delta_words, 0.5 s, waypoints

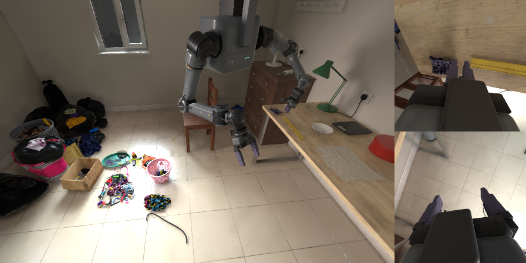R 250 595 575, 34 82 -46, -81 0 -59, 94. L 786 745 1302, 0 96 29, -13 29 -95, 16. Base. Camera 1607, 0 60 80, 100 0 0

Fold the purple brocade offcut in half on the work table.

R right 0 L left 20 up 5 away 27 tipnear 17 cw 21 tipleft 3 B500500500
